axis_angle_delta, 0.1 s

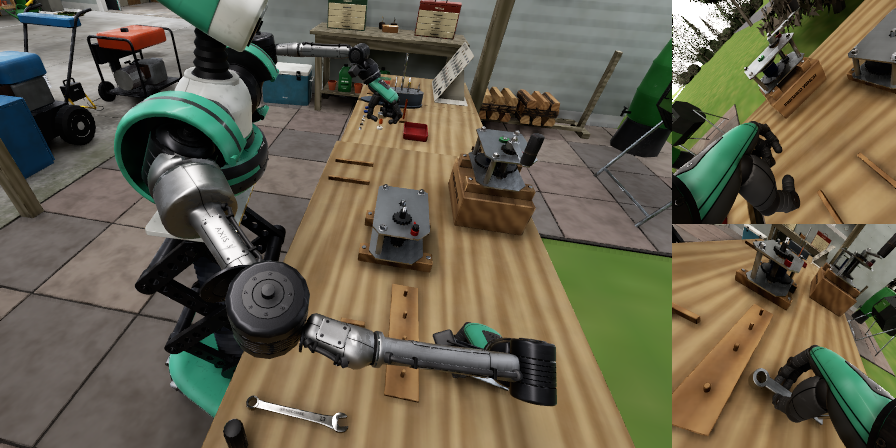R 531 -376 874, -12 4 -99, 27 96 0, 11, tips 15 34 124, 24 60 125, 6 60 125, -10 42 56, -22 42 51. L 445 375 1023, 0 0 -100, -94 34 0, 21, tips 17 -22 107, 17 -72 108, 6 -44 74, -10 -40 66, -22 -39 59. Base. Camera 284 -702 1447, 2 78 -62, 100 1 5

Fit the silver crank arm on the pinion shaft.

right position: 0.0 0.0 0.7; gripper: 0.0; thumb: 0.1 1.6 -0.5; index: -0.1 -0.8 -0.3; middle: 0.0 -0.8 -0.3; ring: 0.0 0.0 0.0; little: 0.1 -0.1 0.1
left position: 0.0 0.0 0.0; gripper: 2.1; thumb: 0.0 0.0 0.0; index: 0.0 0.1 0.0; middle: 0.0 0.0 0.0; ring: 0.0 0.0 0.0; little: 0.0 0.0 -0.1
base: 0.0 0.0 0.0
